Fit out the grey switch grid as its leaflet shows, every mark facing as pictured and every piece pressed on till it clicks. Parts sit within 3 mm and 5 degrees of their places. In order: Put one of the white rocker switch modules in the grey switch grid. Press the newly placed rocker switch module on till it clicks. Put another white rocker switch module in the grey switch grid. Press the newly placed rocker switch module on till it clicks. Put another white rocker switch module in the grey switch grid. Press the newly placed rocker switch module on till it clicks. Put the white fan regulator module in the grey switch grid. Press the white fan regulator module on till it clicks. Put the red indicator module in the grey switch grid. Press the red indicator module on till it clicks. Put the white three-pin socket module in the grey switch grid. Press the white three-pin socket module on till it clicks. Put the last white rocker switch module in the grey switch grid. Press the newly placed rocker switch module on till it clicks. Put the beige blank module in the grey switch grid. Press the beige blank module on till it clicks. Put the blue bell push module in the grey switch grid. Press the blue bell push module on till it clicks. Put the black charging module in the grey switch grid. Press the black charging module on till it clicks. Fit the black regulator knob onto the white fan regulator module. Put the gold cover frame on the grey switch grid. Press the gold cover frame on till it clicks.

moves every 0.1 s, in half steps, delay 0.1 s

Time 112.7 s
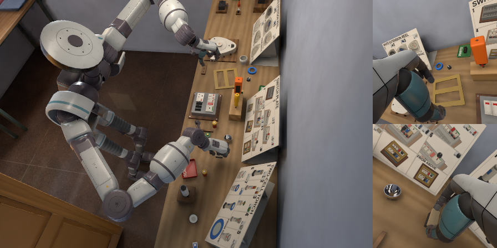C558 R503810391501600500598499482022t521527653i522586654m509554584e397747311 L497767520500600500406500465041t521484653i521399654m509446592e417706612

Rm500500496
hold
R500494502
R496468509m500502498
R490442525
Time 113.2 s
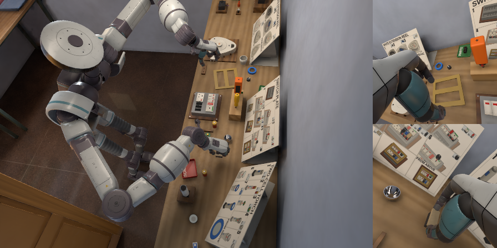C558 R502806392501600500598499482023t521527653i522586654m509555579e398745311 L497767520500600500406500465041t521484653i521399654m509446592e417706612

R479438557
R469456587e544486529
R462474610500502502500e557494542
R461488620e566502554
R458500625e571510563
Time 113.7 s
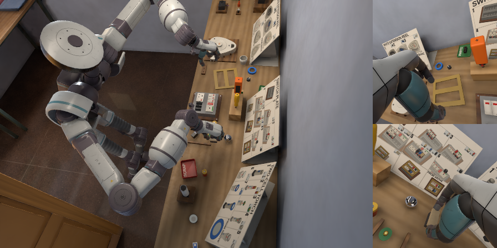C558 R494797415501600500598500482023t521527653i522586654m509556579e409743319 L497767520500600500407500465041t521484653i521399654m509446592e417706612

R458506625500502500500e572516571
R457504623e572514577
R457502621e572512588
R457500621500502502500e569512592
R459504615e564514596
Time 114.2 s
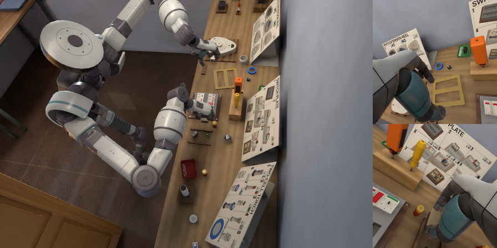C558 R483798447500600501598500480023t521527653i522586654m509556579e428747340 L497767520500600500407500465041t521484653i521399654m509446592e417706612

R465504603e554512590
R469508587e544514580
R475512568e530518565
R481522550500500500500e520518549
R490526527e510512524
